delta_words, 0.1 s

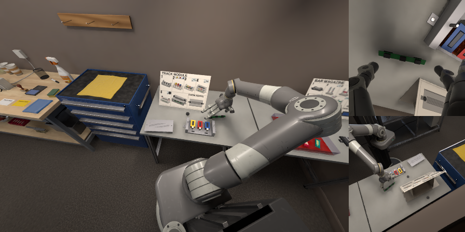R 351 706 611, -4 99 12, -96 0 -27, 133, tips 0 -80 176, 30 123 159, 0 77 178, -30 124 157. Base. Camera 788, 0 78 63, 100 0 0

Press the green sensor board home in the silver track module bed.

R right 6 down 17 away 10 tipaway 4 cw 8 tipleft 1t500500500i500503497m500500500r500500500 B500500500
